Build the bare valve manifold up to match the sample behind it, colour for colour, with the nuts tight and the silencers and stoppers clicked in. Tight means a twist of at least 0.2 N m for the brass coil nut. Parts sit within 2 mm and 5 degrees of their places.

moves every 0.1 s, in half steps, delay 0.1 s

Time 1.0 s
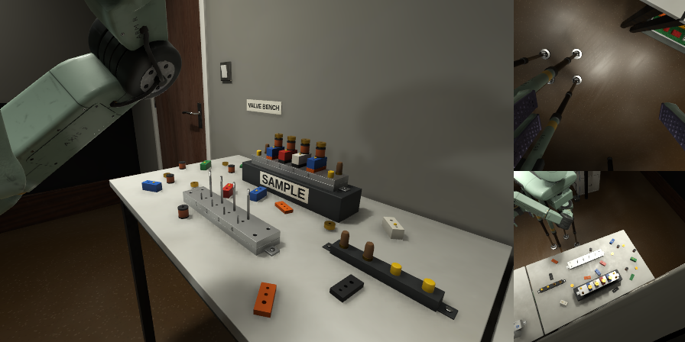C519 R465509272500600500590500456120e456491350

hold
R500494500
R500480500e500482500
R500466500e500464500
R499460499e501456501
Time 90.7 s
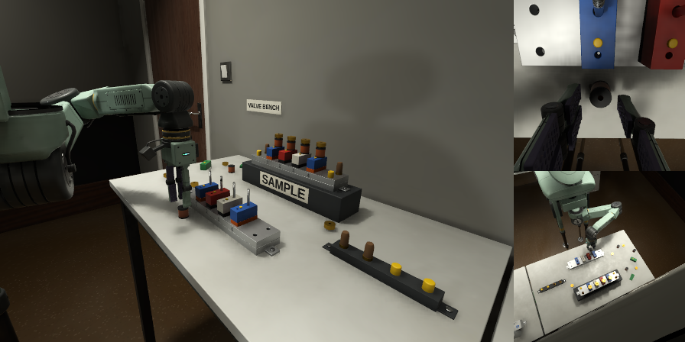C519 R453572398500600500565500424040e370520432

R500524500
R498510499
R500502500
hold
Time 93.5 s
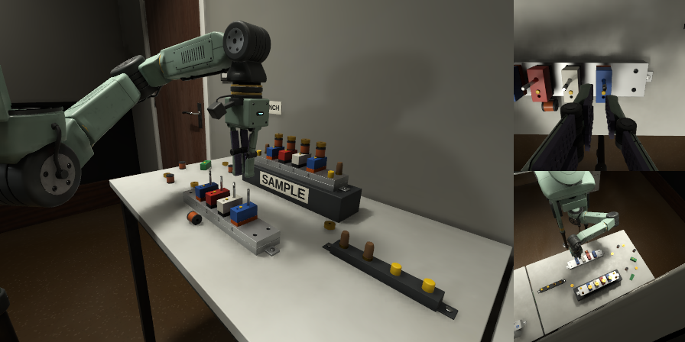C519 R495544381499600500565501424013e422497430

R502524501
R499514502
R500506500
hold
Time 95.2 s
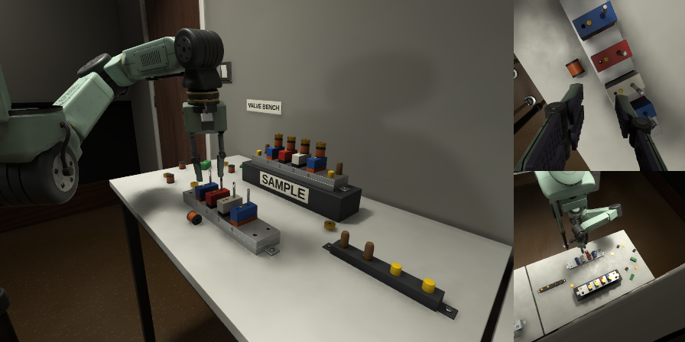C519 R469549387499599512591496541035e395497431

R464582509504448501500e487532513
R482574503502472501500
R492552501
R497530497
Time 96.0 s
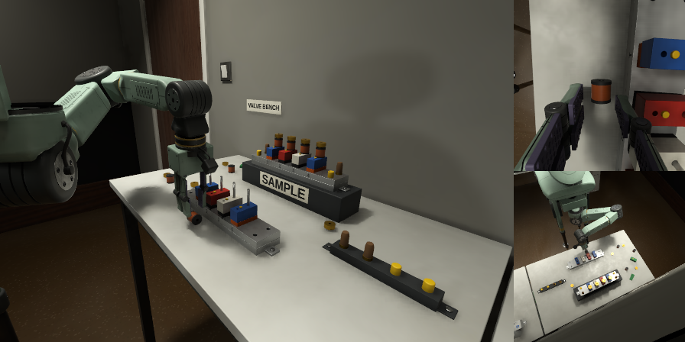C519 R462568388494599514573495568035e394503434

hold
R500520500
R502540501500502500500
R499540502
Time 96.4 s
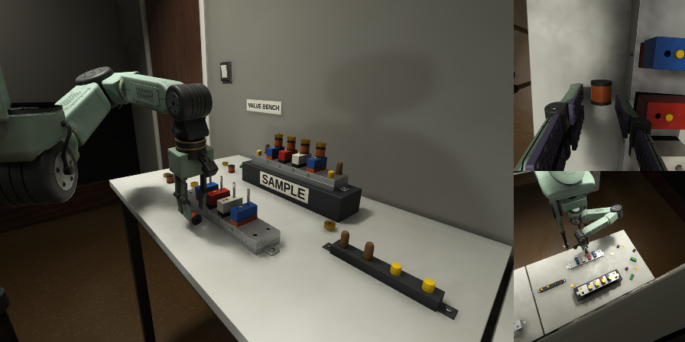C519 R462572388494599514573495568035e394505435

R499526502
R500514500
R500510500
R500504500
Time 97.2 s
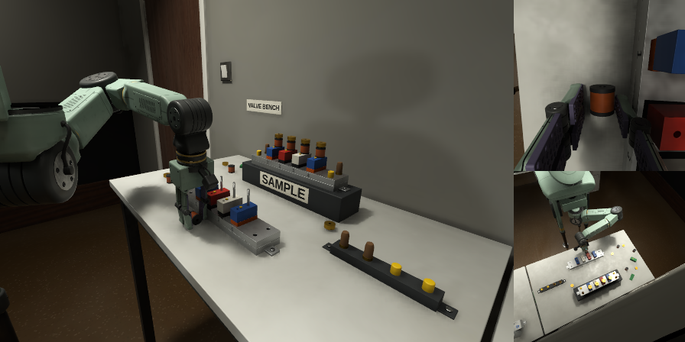C519 R462577388494599514574495567029e395507435

hold
hold
hold
hold
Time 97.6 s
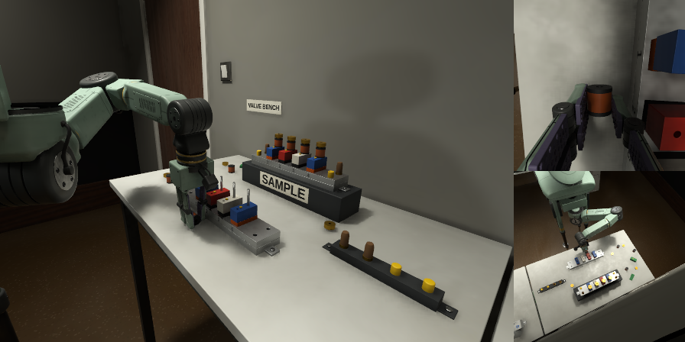C519 R462577388494599514574495567025e395507435

hold
hold
hold
R500478500
R500456500
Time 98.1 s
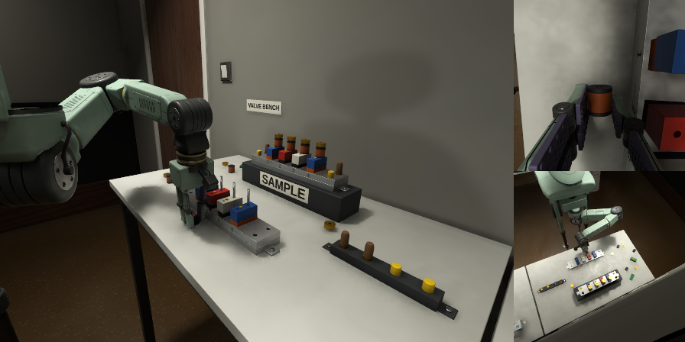C519 R462576388494599514574495567024e394506435

R498432499
R499414502497502497500
R504406514482508487500
R507410529464516475500
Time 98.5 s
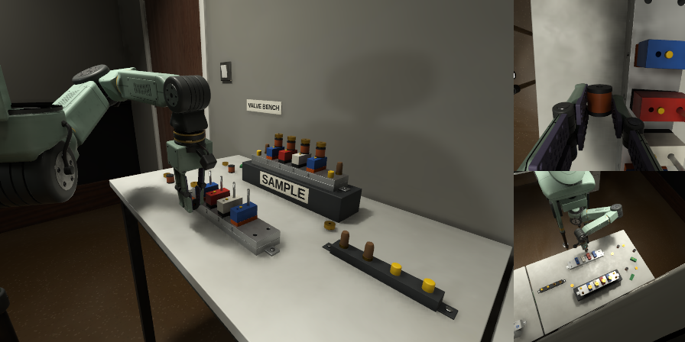C519 R462561388496599512575495566024e388504433

R511426546443522463500e388610503
R515444557426528454500e405652502
R519458562419530454500e452676504
R517468561421530458500e497668503
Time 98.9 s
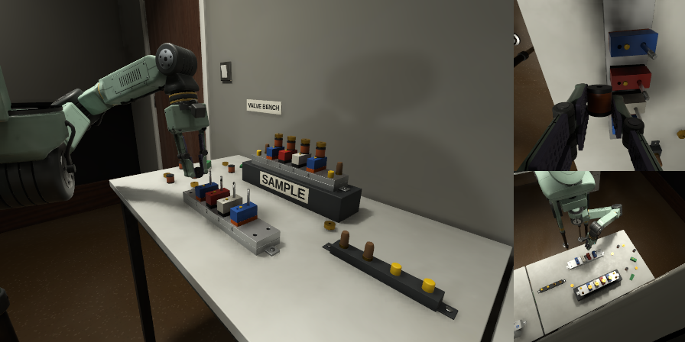C519 R465546398523592467584499554024e370534434

R515478551432526467500e521632499
R513486537444520477500e530592499
R508496525460514485500
R506504515476508491500
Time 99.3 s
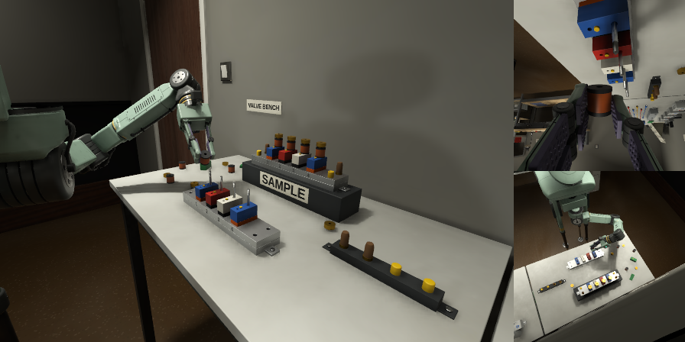C519 R467541408531560426592500539024e375555434

R502504507488504495500
hold
hold
hold
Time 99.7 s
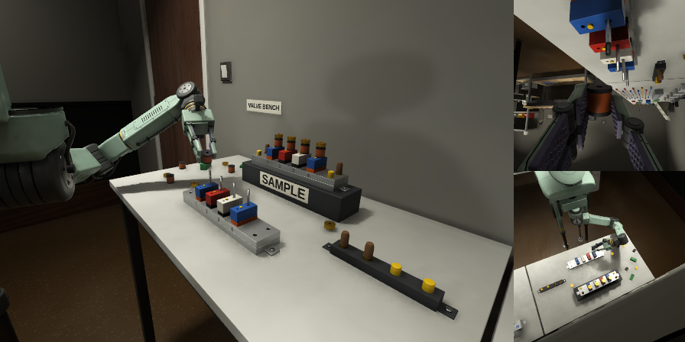C519 R467542409531553421593500536024e376558434

Re487484500
Re473452501
Re462428499
Re461420497
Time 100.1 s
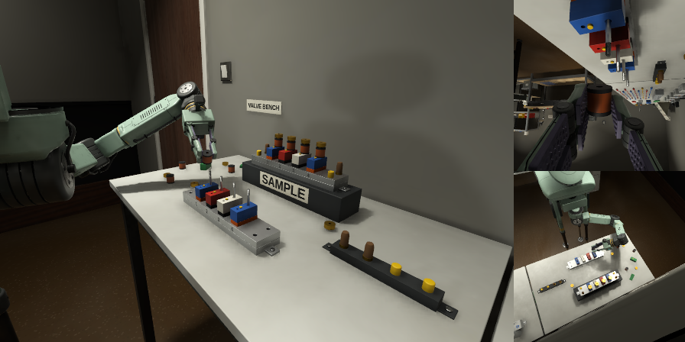C519 R468542409530553421593500536024e372549434

Re467418493
Re469418490
Re478416489
Re483414486
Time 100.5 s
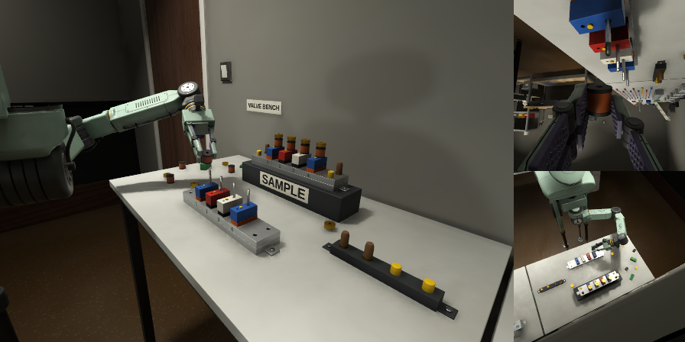C519 R467542409530553421593500536024e365532432

Re486414483
Re493416481
Re501416480
Re503428481
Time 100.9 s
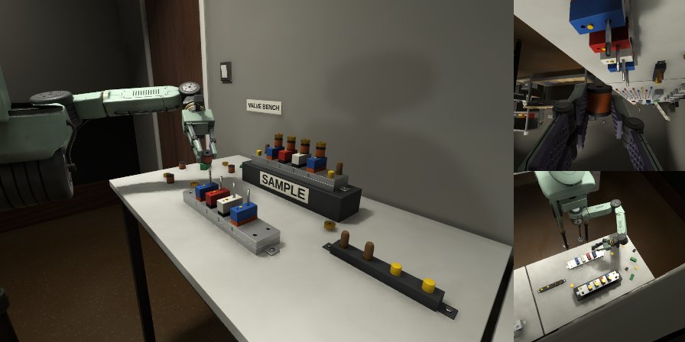C519 R467542409530553421593500536024e364514428

hold
hold
hold
R501506506490504497500
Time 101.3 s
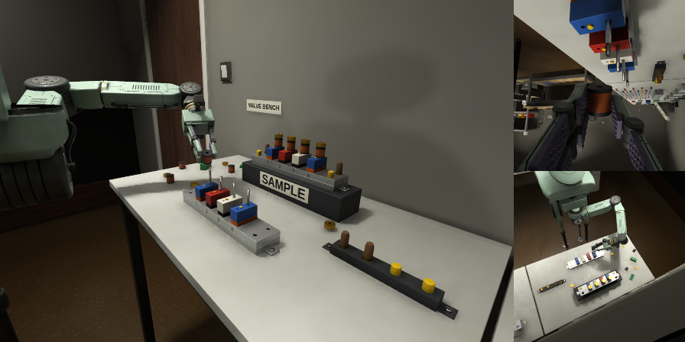C519 R467542409531553421593500536024e364510427

R501514511476508491500
R503522518463510488500e524578530
R503524521458512488500e528584529
R503520518464512491500
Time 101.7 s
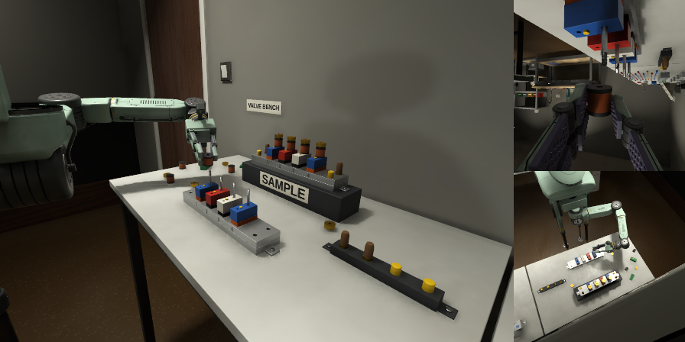C519 R468545413528531409595501530024e368524432

R503516513471510491500
R502510507481506495500
R500506503487502497500
hold
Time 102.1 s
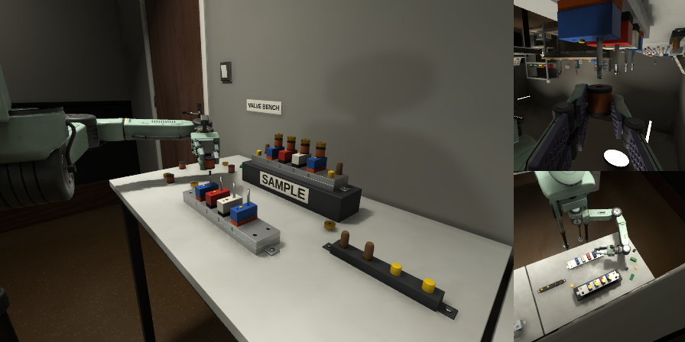C519 R468548415525514404597501525024e372534435

hold
R500500500
hold
R500502500500502500500
R499508502
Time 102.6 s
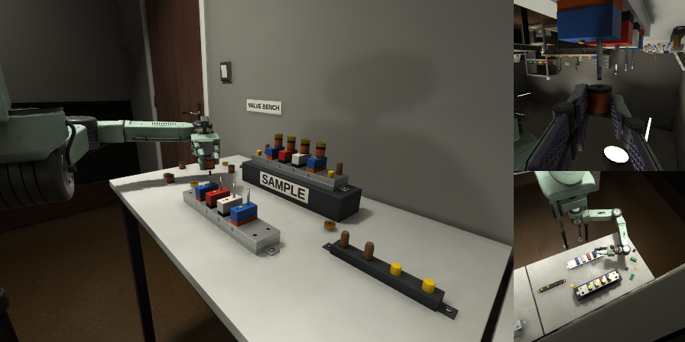C519 R468548415524514404597500525024e372535435

R499514502
R500514503
R502510501
R500506500
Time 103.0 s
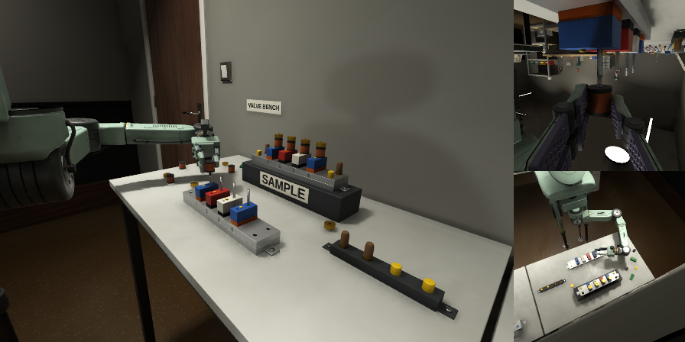C519 R468551415524514404597500524024e372537435

R500502500
hold
hold
R500508500
R500516500e500502500
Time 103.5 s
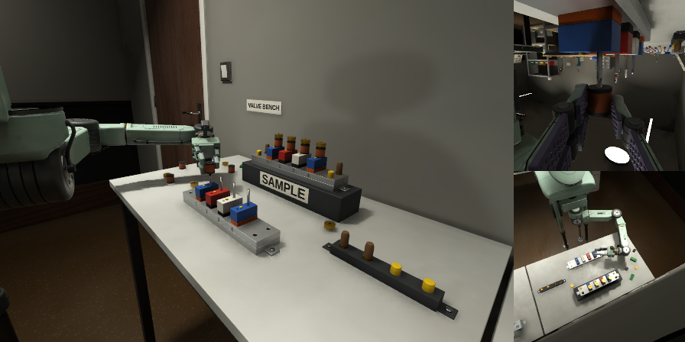C519 R468552415524514404597500524024e372537435

R500518500
R500514500
hold
R500510500
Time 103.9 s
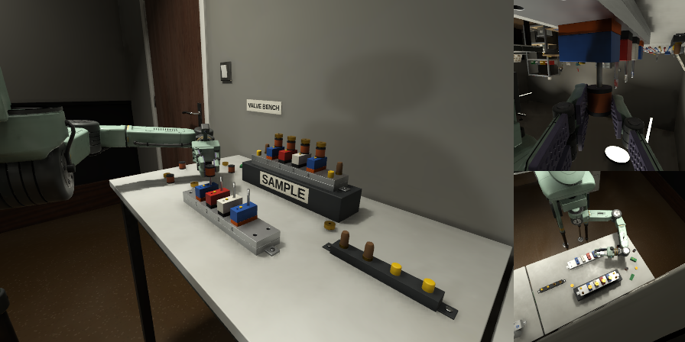C519 R468553415524513404597500524024e372538435

hold
R500502500
R500500500
R498512499
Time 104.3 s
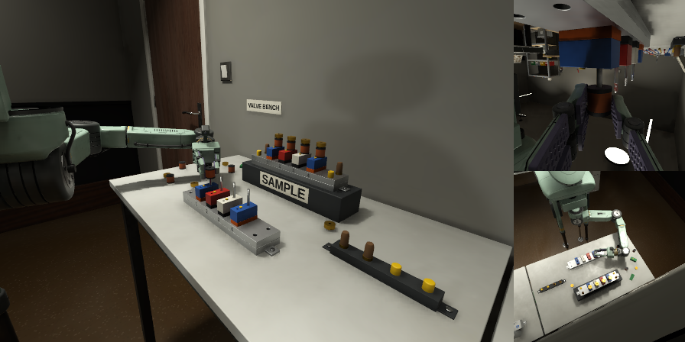C519 R468555415524514404597500524024e372538435

R498524499
R498524499
R500516500500500500514
hold
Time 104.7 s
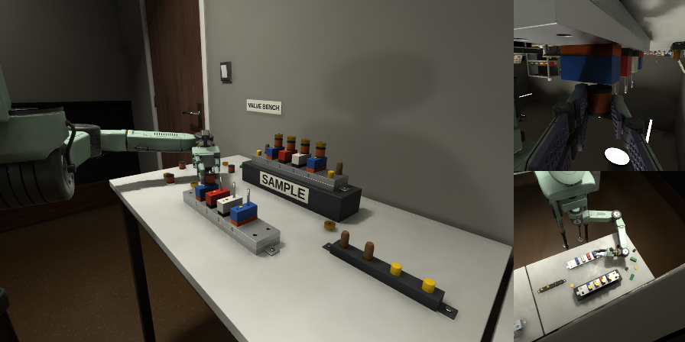C519 R468559415524514404597500524025e372541435

R498502499
hold
R500502500
hold
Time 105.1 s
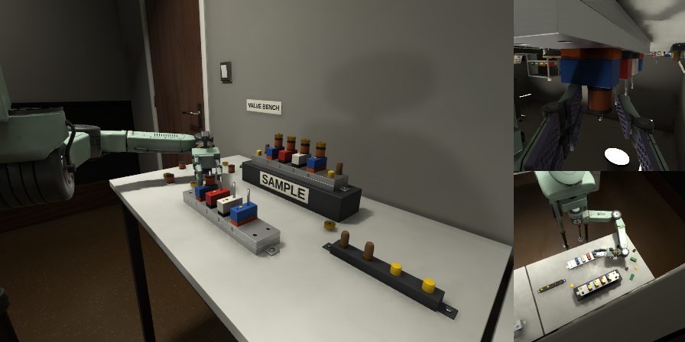C519 R468559415524514404597500524038e372541435

hold
hold
R488486511512500502500
R475474526525500505505e490438497
R454472553544502510500e481406489
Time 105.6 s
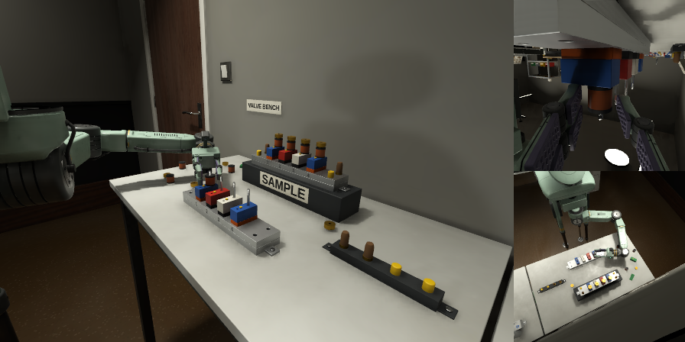C519 R466558416524519405597500524039e371535434

R434482573564504514500e475392480
R414492595581504518496e464382465
R403506604593504520500e457384451
R401516607596506519500e449398439
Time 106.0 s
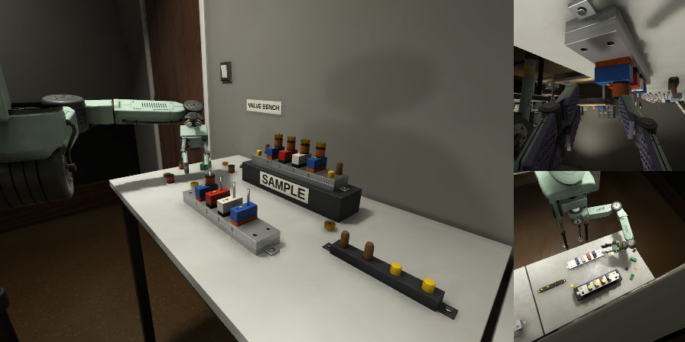C519 R451555433518564425597500523041e364512428

R399522606596506519500e440436440
R408530598587506517500e437474448
R422538588578504515500e438506459
R448540563554502511500e455516473
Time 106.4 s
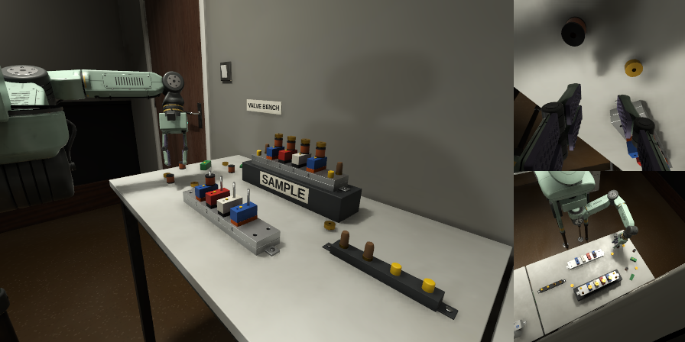C519 R431560454504598479598500519040e351505416

R469538537532502506500e473512483
R486530517516502503500e485508490
R495520503
R498510499
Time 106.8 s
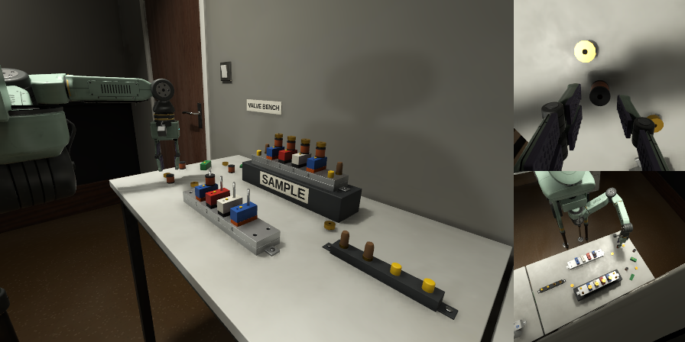C519 R425567461500600500598500518040e347507414

R500504500
hold
hold
R503510497
R507522495
